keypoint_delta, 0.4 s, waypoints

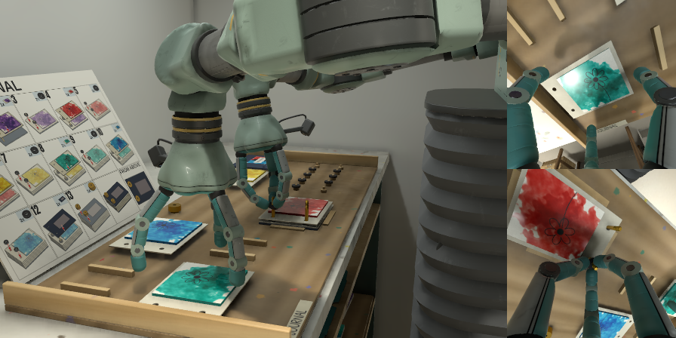R 31 275 920, 18 97 -18, -32 -12 -94, 9, tips 0 -12 146, 12 5 146, -10 6 145. L -68 266 644, -1 100 -1, 31 2 95, 130, tips 0 73 147, 63 -36 147, -63 -36 147. Base. Camera 325, 0 23 97, 100 0 0

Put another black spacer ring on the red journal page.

R501507500496500493502502509t500503499i492498496m503499499 L500500500501501504498501496t500500500i500500500m500500500 B500500500
